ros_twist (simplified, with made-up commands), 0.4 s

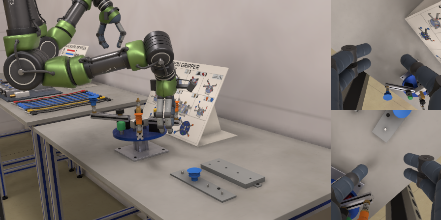R 445 -276 157, 0 0 -100, -54 -84 0, 49, tips 0 -34 146, 12 32 147, -12 32 146. L 430 347 346, 0 0 -100, 81 -58 0, 40, tips 0 29 146, 12 -28 147, -12 -28 147. Base. Camera 76 -1347 490, 31 92 -25, 94 -33 -5

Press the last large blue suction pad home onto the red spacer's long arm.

right_twist: {linear: {x: 0.080, y: -0.134, z: -0.151}, angular: {x: 0.02, y: -0.02, z: -0.41}}
right_gripper: {position: 0.049}
right_thumb: {thumb_x: 0.000, thumb_y: 0.000, thumb_z: 0.000}
right_index: {index_x: 0.000, index_y: 0.000, index_z: 0.000}
right_middle: {middle_x: 0.000, middle_y: 0.000, middle_z: 0.000}
left_twist: {linear: {x: 0.000, y: 0.000, z: 0.000}, angular: {x: 0.00, y: 0.00, z: 0.00}}
left_gripper: {position: 0.041}
left_thumb: {thumb_x: 0.000, thumb_y: 0.000, thumb_z: 0.000}
left_index: {index_x: 0.000, index_y: 0.000, index_z: 0.000}
left_middle: {middle_x: 0.000, middle_y: 0.000, middle_z: 0.000}
cmd_vel: {linear: {x: 0.000, y: 0.000}, angular: {z: 0.000}}
